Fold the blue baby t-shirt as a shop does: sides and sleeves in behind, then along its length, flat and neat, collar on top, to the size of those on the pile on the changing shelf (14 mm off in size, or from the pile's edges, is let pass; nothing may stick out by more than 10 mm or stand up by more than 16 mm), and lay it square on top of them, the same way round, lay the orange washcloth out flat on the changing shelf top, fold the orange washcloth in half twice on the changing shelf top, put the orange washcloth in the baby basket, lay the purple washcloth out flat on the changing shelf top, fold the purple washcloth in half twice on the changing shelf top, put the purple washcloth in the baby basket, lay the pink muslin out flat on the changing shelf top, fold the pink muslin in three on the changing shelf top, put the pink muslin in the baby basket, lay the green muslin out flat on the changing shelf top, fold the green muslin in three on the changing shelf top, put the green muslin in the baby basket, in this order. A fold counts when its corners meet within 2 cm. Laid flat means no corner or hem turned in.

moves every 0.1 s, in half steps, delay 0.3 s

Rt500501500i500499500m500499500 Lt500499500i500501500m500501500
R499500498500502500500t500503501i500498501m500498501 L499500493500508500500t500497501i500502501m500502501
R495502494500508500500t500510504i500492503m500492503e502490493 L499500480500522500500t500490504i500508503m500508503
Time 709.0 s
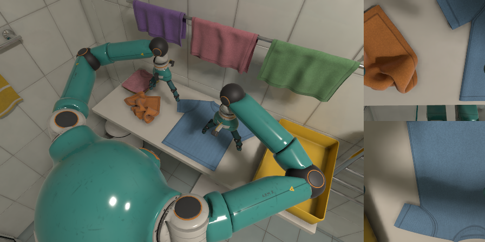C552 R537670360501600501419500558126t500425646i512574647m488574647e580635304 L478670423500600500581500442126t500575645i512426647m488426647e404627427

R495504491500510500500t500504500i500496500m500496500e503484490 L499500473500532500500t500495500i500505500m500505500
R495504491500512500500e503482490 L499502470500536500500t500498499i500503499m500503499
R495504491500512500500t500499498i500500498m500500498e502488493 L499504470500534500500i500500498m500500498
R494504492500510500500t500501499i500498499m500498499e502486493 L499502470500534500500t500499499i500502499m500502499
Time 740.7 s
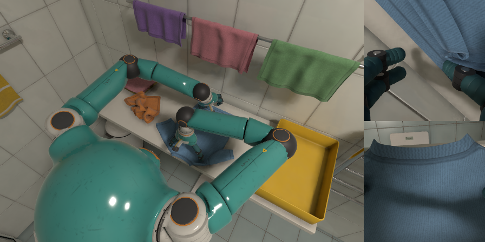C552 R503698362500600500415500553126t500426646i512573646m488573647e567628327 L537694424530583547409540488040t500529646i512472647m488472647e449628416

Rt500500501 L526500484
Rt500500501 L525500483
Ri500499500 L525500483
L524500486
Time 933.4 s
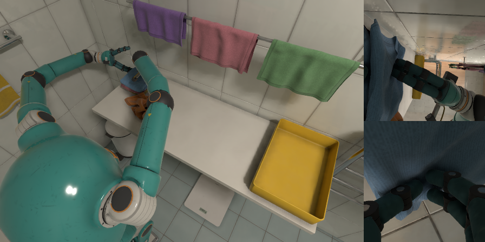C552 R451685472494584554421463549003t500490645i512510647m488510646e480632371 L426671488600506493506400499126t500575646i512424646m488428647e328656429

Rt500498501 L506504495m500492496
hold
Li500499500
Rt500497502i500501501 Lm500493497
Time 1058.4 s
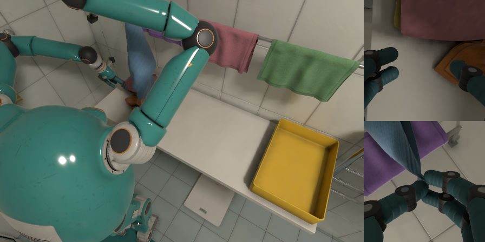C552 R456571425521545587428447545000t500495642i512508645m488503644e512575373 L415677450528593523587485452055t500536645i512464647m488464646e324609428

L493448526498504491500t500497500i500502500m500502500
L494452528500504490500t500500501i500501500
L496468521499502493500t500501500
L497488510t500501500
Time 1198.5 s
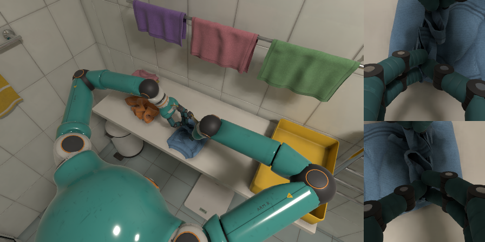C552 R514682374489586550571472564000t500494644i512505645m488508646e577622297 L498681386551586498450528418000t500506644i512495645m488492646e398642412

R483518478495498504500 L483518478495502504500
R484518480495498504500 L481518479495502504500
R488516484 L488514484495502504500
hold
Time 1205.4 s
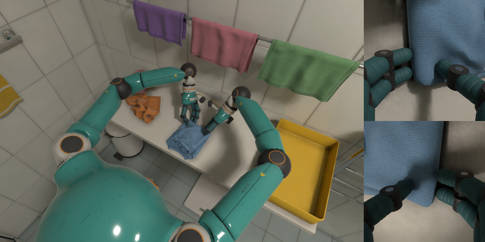C552 R528695386452587489545535582026t500478646i512521647m488521647e566642318 L508695400503587451435465433026t500522645i512479646m488479647e433651410

Rt500502500i500499500m500498500 Lt500498500i500501500m500501500
R500502500t500505498i500496499m500496499 Lt500493498i500505499m500505499
Rt500502500i500499500m500499500 Lt500489496i500508497m500509497
Rt500504499i500497499m500497499 Lt500490497i500508498
Rt500506498i500495498m500495498 Lm500506499
Rt500511496i500491497m500491497 L500502500i500503500
Rt500510497i500492498m500492498 Lt500497500i500503500m500503500
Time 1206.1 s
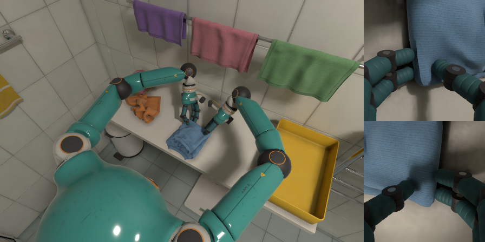C552 R528696386452587489545535582020t500481645i512519646m488518646e566642318 L508695400503587451435465433016t500516644i512483645m488483646e433651410

R500502500t500510496i500492498m500492498 L499502498i500503500m500503500
Rt500508497i500493498m500492498 Lt500497499i500504499
L500502500t500494498i500505499m500505499
R499502498t500507498i500494499m500493498 Li500505498m500505498
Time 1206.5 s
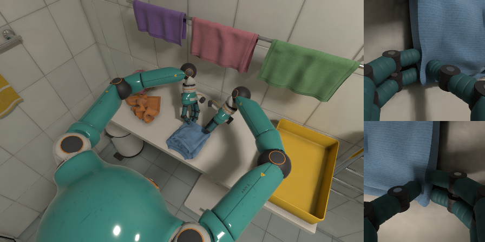C552 R528696386452587489545535582005t500490642i512512644m488512644e566642318 L508695400503587451435465433006t500511643i512487645m488488645e433651410

Rt500508497i500494498 Lt500492497i500507498m500507498
Ri500493498m500493498
Rt500509496m500492497 Lt500492497i500507498
Lt500490496i500509497m500509497
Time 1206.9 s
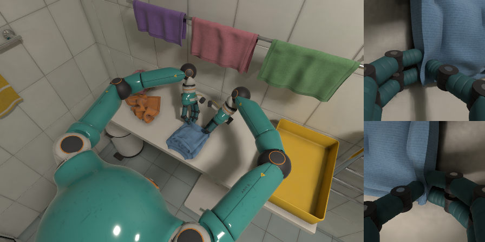C552 R528696385452587489545535582001t500492642i512509644m488510645e566642318 L508695399503587451435465433002t500509643i512490645m488490645e433651410

Ri500493497 Lt500489495m500509496
Rm500491497 L500502500m500510496
Lt500488495i500509496
R501502502
Rt500510496
Li500510496
Ri500492497
Rm500491496
Rt500510495
Rm500490496
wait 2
R500492500 L500492500502500499500
R500482500502502499500 L500482500
R499476498503502498500e503478495 L500478500503500498500
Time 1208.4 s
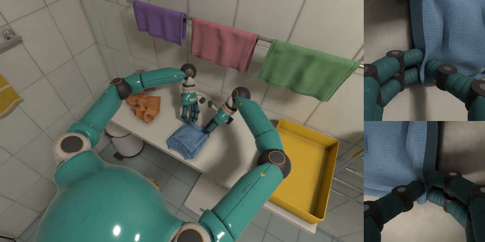C552 R528696386452587489545535582000t500492643i512509645m488509645e566643318 L508696399503587451435465433002t500509644i512490645m488490646e433651410

R499478498t500511495i500492497 L500478500m500511496
R500478500503500498500 L500478500502498499500
R503480500 L498480501502498499500
Ri500491497 L500486500t500488494
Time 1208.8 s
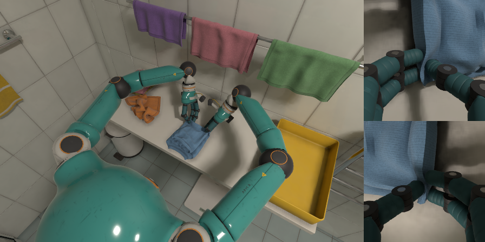C552 R528692386453588491546533582000t500492643i512509645m488509645e567639317 L508691399505588453434467432002t500509644i512490645m488490646e432649410

R500496500
L500500500
hold
R499498498502502499500 L500498500502500499500
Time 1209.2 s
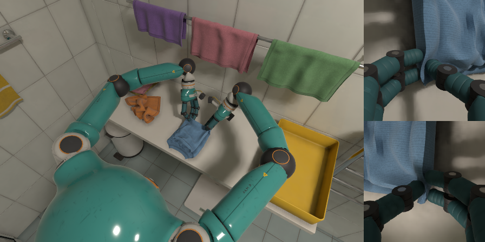C552 R528689386453588492546532583000t500492643i512508645m488509645e567638317 L508689399505588453435468431002t500509644i512490645m488490646e432648410

R498484497505504496500 L498484497505496496500
R496470495506504495500 L495470494508492494500
R495462494508504494500 L494464492511490491500
R494464492508506491500 L494464492511490491500
R495464494508506491500 L494462492511490491500
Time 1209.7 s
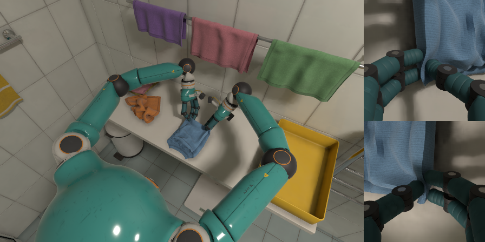C552 R528687385455589495548530582000t500492643i512508645m488509645e568635315 L507687399508589455436470429002t500509644i512490645m488490646e429646411

R495464494508506494500 L494462492509490493500e470472504
R494462492508506494500e506470482 L492462493509490493500
R494462492509506493500e506468482 L491462492512490493500
R492460493514502492500e505468478 L493460491515492490500
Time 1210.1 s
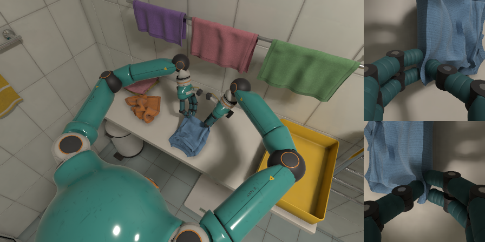C552 R527679384460592502553521582000t500492643i512508645m488510646e570630311 L506679397517592464440481423002t500509644i512490645m488490646e422641412

R494464492515498490500 L493462491515496490500
R494462492518498491500 L493462491515498490500
R493460491520498489500 L493460491517498489500
R493460491520498489500 L491462489517498489500
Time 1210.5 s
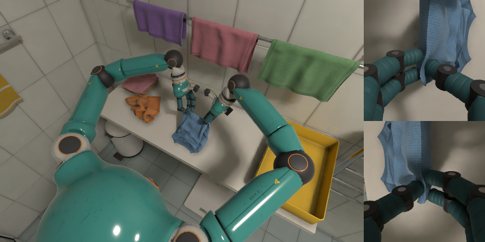C552 R525672383465593510556513582000t500492643i512508645m488510646e571625308 L505672396524593473444491418001t500509644i512490645m488490646e418637412

R493460491520498489500 L490460490517498489500
R491462492518498491500t500511495 L490460490517498489500
R493464491518498491500 L491464489515498490500
R495476494m500489496 L495478494509500495500
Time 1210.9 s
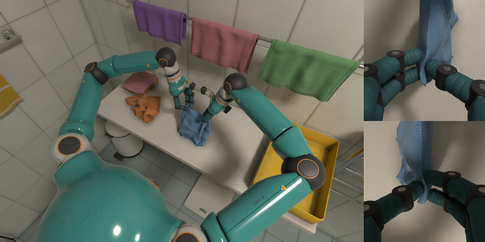C552 R524663381473593524555495583000t500492643i512508645m488510646e573618301 L503662394533594487445507417001t500508643i512491645m488490646e412631412

Ri500491496 L499492498
R498500501500500500500t500511495 L501500502500500500500
L500500500
R500500500
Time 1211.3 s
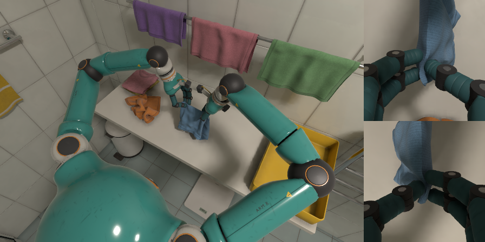C552 R523657380478592533554483583000t500492643i512508645m488510646e573616298 L501656393538592495447518417001t500508643i512491645m488490646e410628411

hold
Ri500490496
R500500500
R499488498t500512495e501504504 L500488500502500499500e503498500
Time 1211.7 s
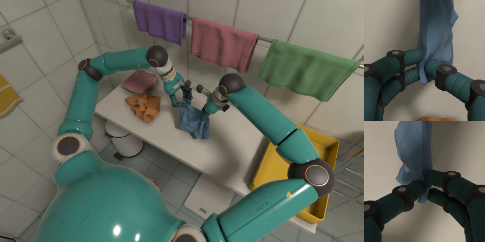C552 R523657380478592533554483583000t500492643i512508645m488510646e573616298 L501656393538592495447518417001t500508643i512491645m488490646e410628411

R499470498502500499500e501504507 L499470498e508494497
R499452498m500488495e499498508 L499452498502500499500e509482495
R499442498502500499500t500512494e495492509 L499442498502500499500e511472491
R499446498502500499500e491482505 L499444498e507466489
